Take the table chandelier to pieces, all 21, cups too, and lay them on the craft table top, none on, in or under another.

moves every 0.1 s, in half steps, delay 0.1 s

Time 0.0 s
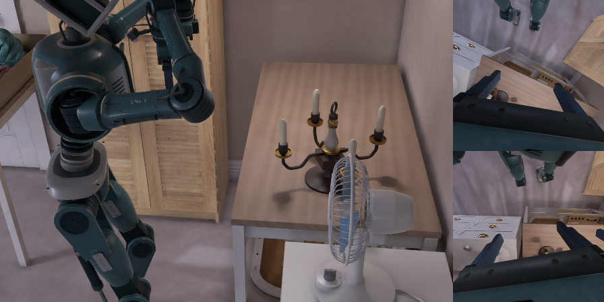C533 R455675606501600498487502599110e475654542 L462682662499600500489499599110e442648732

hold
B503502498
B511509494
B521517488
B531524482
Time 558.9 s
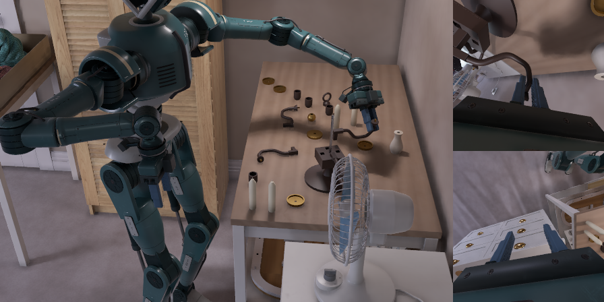C533 R453721539509600496520502598060e373669536 L610745656517574435588518543013e539685731

L460506544531502506500
L455508541531500506500
L457508539531500506500
L455508541531500506500e497468518
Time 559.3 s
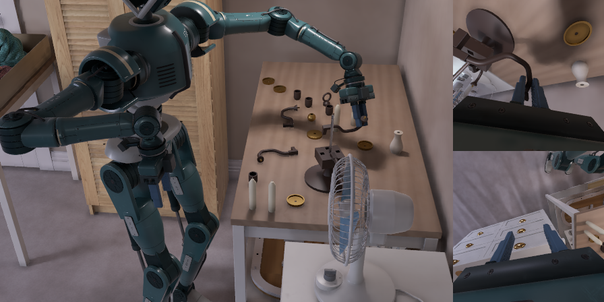C533 R453721539509600496520502598060e373669536 L601747666514587453588511546013e538679737

L453508542531500506500
L453506542531500506500
L455504541531500506500
L455506539533500506500
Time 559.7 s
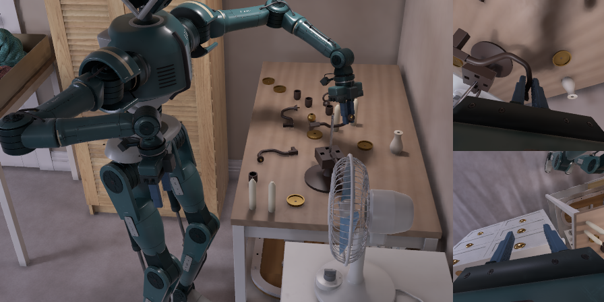C533 R453721539509600496520502598060e373669536 L591748674511596474588503548013e536673741

L456506537533502506500
L455504539531500506500
L451504542531500506500
L451504542531500506500e501486502
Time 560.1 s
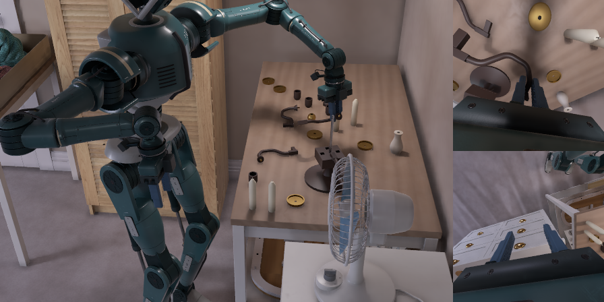C533 R453721539509600496520502598060e373669536 L582750683508600497588495547013e535671742

L453506542533500508500
L453512540533500508500
L451522540531500506500
L448526543531500506500
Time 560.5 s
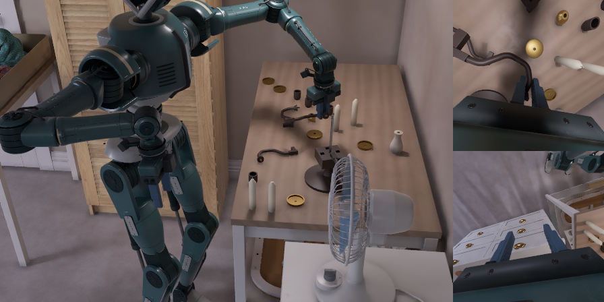C533 R453721539508600496520502598060e373668536 L572753692504598520588487545013e536670742

L446530544531500506500
L445530542531500506500
L448528539528500505500e507506488
L454528535524500506500
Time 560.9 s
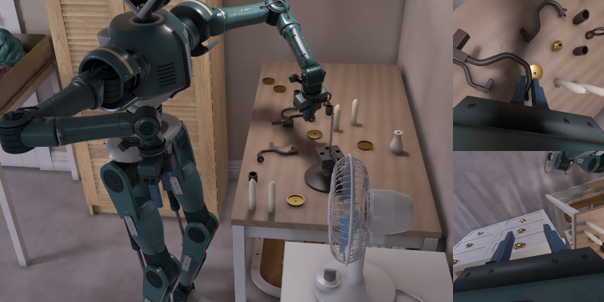C533 R453721539508600496520502598060e373668536 L561759701501591541589480542013e537672740

L461526531522500504500
L471528522516500504500
L481530514511500503500
L490534509507500502500
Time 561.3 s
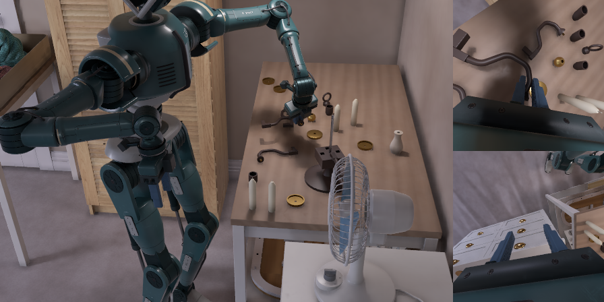C533 R453721539509600496520502598060e373668536 L554765706499585552589477539013e538675737

L495534505504500501500
L499528502
L498524501
L499518498e499516498
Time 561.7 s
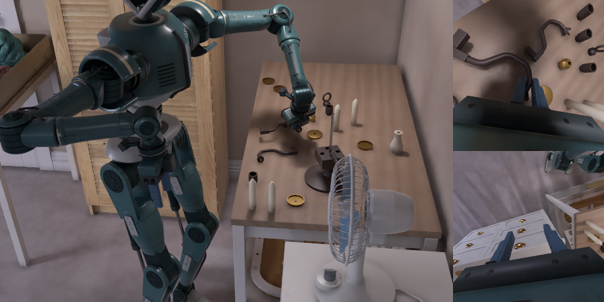C533 R453721539509600496520502598060e373668536 L554772707499584554589476538013e539679734

L499512498e498516501
L500504500
hold
hold
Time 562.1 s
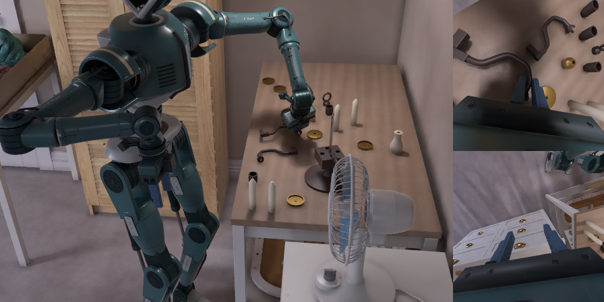C533 R453721539509600496520502598060e373669536 L553774707499584554589477538013e539681735

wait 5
L500506500
L500514500
L500516500
L500514500
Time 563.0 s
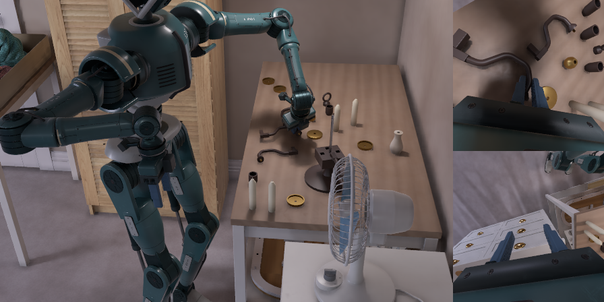C533 R453721539509600496520502598060e373669536 L554776707499584554589477538013e539682734

L500508500
hold
hold
hold
L500500500500500500521
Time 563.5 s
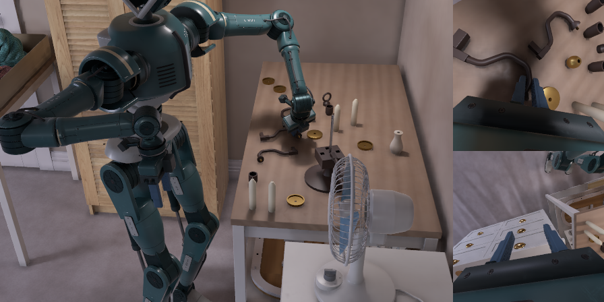C533 R453721539509600496520502598060e373669536 L554777707499584554589477538013e539682733

hold
hold
hold
hold
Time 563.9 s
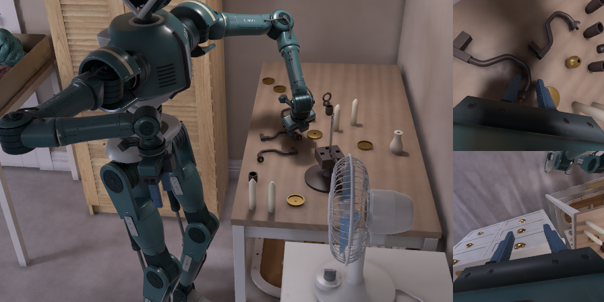C533 R453721539509600496520502598060e373669536 L554777707499584554589476538034e539683733

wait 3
L500492494500500500504
L499482488
L499472480
L498466476499498498500
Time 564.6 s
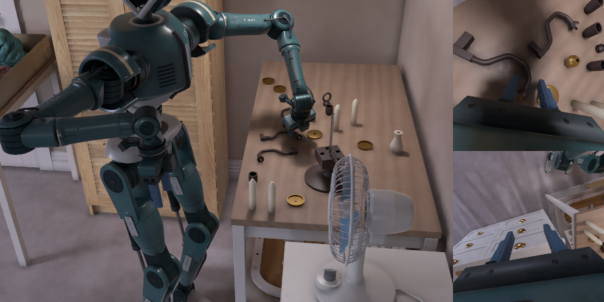C533 R453721539509600496520502598060e373669536 L554775705499584554589477538038e539681733

L499462467496496495500
L499460459493494489500
L495460450489492482500
L493458444485490477500
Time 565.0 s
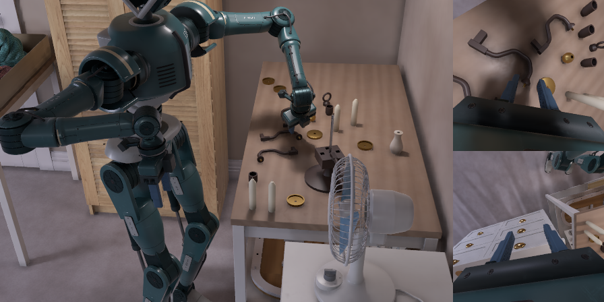C533 R453721539509600496520502598060e373669536 L553767697502586551587473542038e540678732

L491456438482488474500
L493454436482486474500e507480488
L492452432482486472500
L489452430482486472500
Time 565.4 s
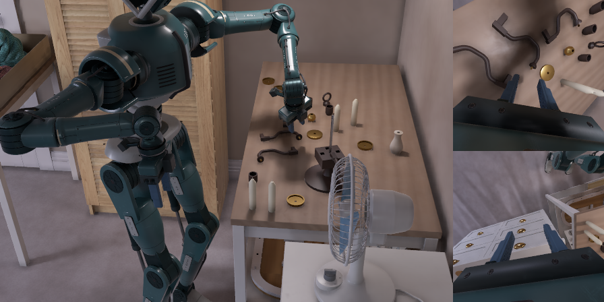C533 R453721539509600496520503598060e373669536 L552758686513590542577464552038e541676731

L492452432482486472500
L496456431482486472500
L500466423482486472500
L506476417482488472500
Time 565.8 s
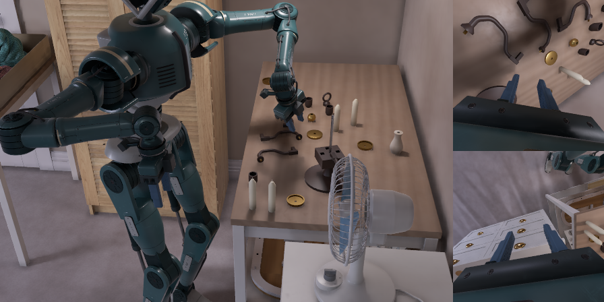C533 R453721539509600496520503598060e373669536 L550748671529590532563457565038e543673725

L514482413482488472500e513498428
L518486414482486472500
L517490412482486472500
L516490413482486472500
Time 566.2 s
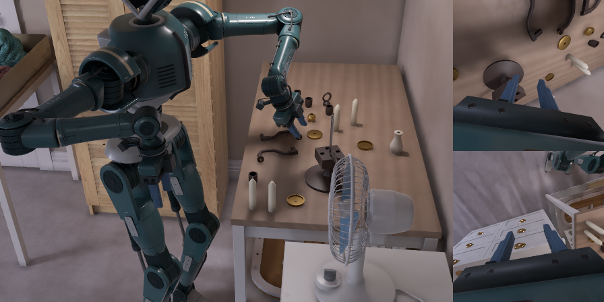C533 R453721539509600496520503598060e373669536 L553744650547585523544455578038e546674706

L514490415482488472500
L514488415481488470500
L516488415482488472500e489506420
L518488414482488472500
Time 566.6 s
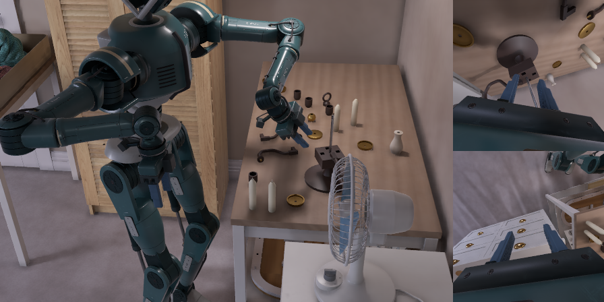C533 R453721539509600496520503598060e373669536 L556742634560578518529457586038e545677694

L520488416482488472500
L521494419483488476500
L530502429486490481500
L539510439489494484500
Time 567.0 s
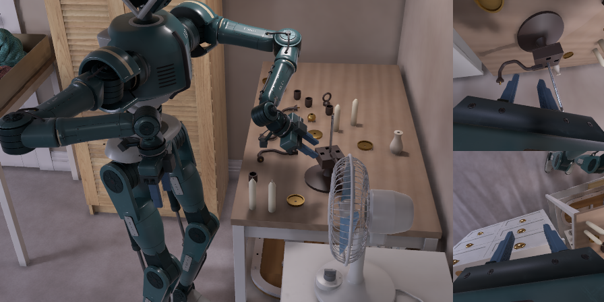C533 R453721539508600496520503598060e373669536 L561739616573566516512465593038e541679677

L545516450492496488500e478512458
L543518459493498489500
L538516465495498491500
L533514468496498493500
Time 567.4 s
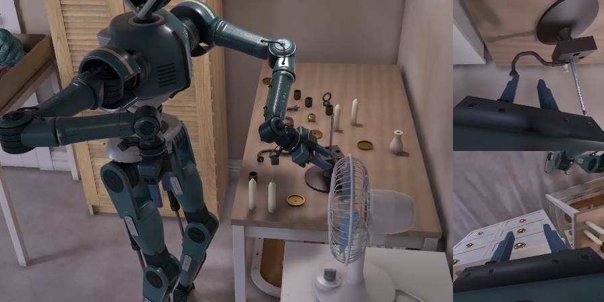C533 R453721539508600496520502598060e373668536 L570743604579559515504471595038e535683665

L528512472496498495500
L523510479497500497500
L517508485497500497500
L511504489
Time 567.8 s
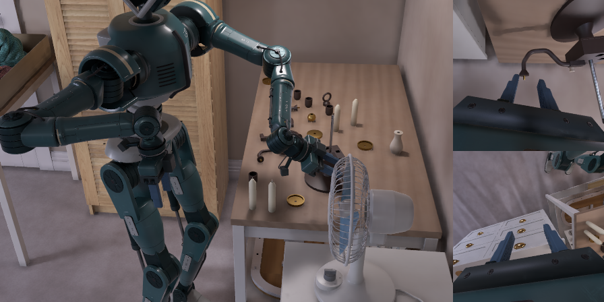C533 R453721539508600496520502598060e373668536 L575745599581557515502472596038e532686661

L507502494
hold
hold
hold
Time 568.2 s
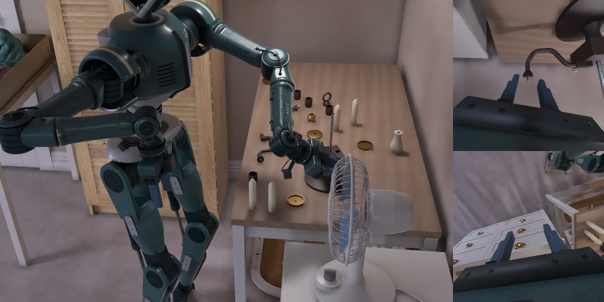C533 R453721539509600496520502598060e373668536 L577745597581556514501473596038e531687660

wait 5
L502510501
L504522501
L507532502
L512538505
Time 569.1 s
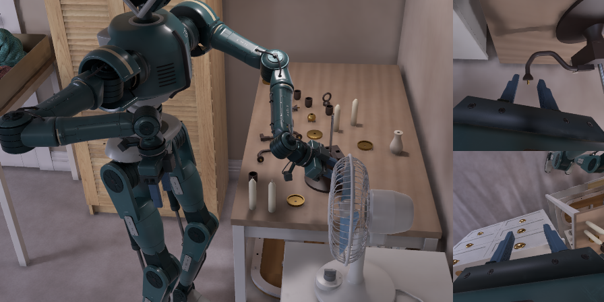C533 R453721539509600496520502598060e373668536 L578749597581556515501473596038e530689660

L520536505
L526530505
L522520504
L515514502
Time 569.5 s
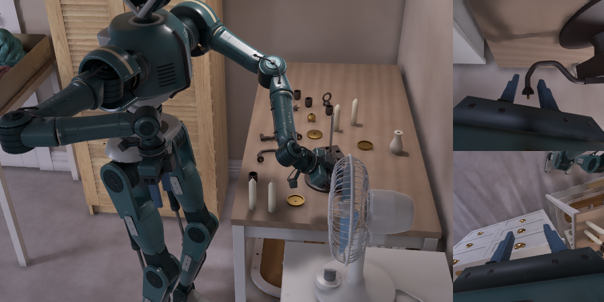C533 R453721539509600496520502598060e373668536 L582755598582556515501473596038e528693659

hold
L502502499
hold
hold
L500500500500500500493
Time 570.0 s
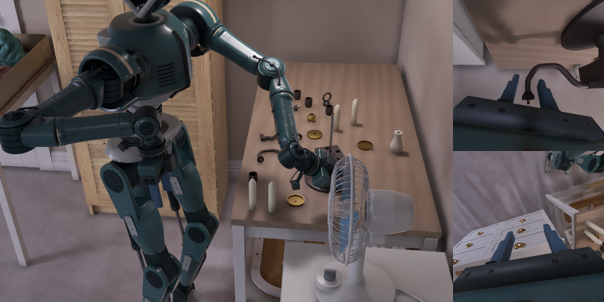C533 R453721539509600496520502598060e373668536 L583757599581556514501473596038e528694659

hold
L500500500500500500493
L500500500500500500493
L500500500500500500493
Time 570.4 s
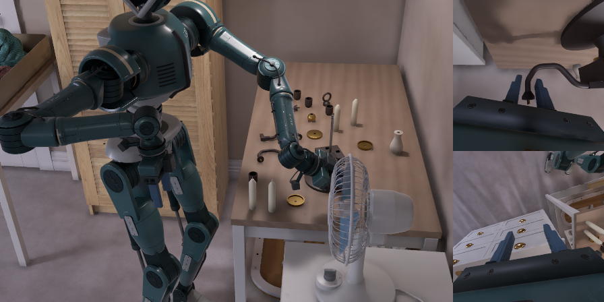C533 R453721539509600496520502598060e373668536 L583757599581556514501473596024e528694659

L500500500500500500493
L500500500500500500493
L500500500500500500493
hold
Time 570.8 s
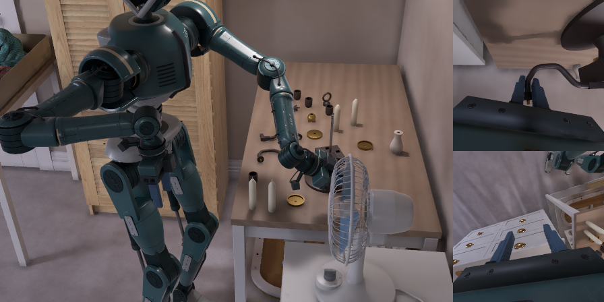C533 R453721539509600496520502598060e373668536 L583757599581556514501473596013e528694659

L500498500500500500495
hold
L500498500500500500495
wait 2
L500494500
L500488500
L498484501e508484498
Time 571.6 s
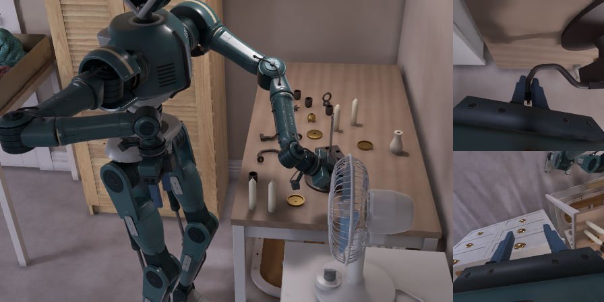C533 R453721539509600496520502598060e373668536 L583756599581556514501474596013e528693660

L498482501
L498484501
L500488500
hold
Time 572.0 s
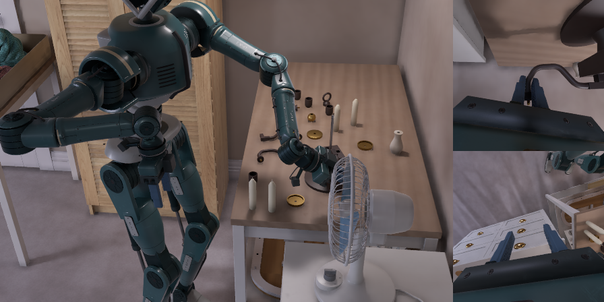C533 R453721539509600496520502598060e373669536 L583753598581556514502474596013e530691660

L498496501
hold
L501498502502498499500
hold
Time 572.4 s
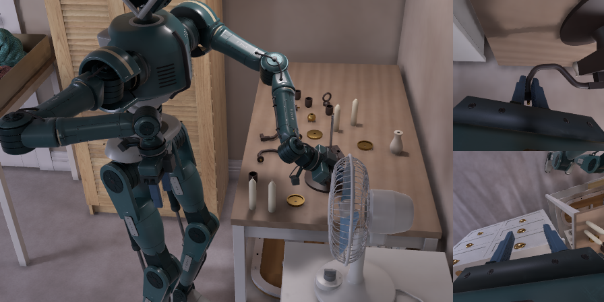C533 R453721539509600496520502598060e373669536 L583752599581556514502474596013e530690660

hold
L498492501
L498486501
L500482500
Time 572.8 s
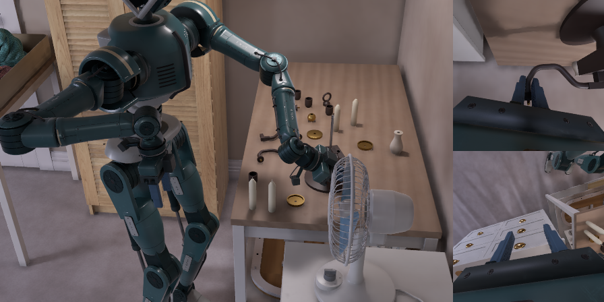C533 R453721539509600496520502598060e373669536 L583752599582556514501473596013e530690660

L500484500
hold
hold
hold
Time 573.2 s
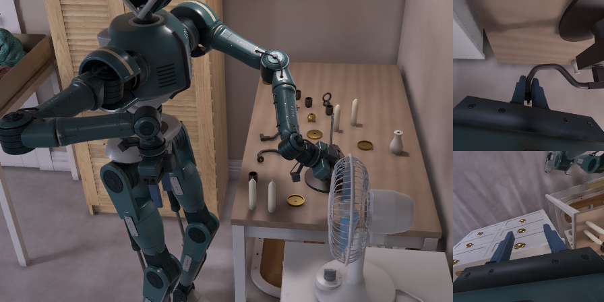C533 R453721539509600496520502598060e373669536 L583749599581556515501473596013e531689660

L500490500
L500484500
L500480500
L500484500
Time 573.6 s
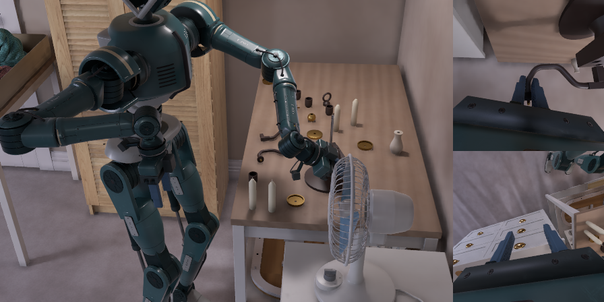C533 R453721539509600496520502598060e373669536 L583747598581556515501473596013e531687661

hold
hold
hold
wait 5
L492496500501502502500
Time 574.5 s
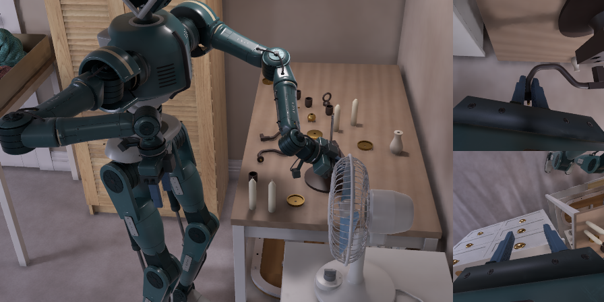C533 R453721539509600496520502598060e373669536 L583746598581556515501473596013e532687661

L485494500502502506500
L479490499500502508500
L473490499499502511500
L466486499499502513500
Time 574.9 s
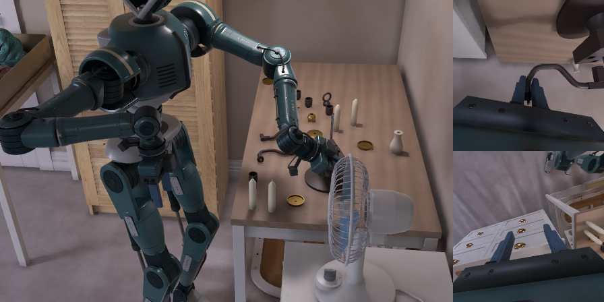C533 R453721539509600496520502598060e373669536 L581745598579559514503473596013e533686662

L461484500500502516500
L456486506499502519500e514480519
L452488515498504521500e520480528
L452494530498504523500e524486543
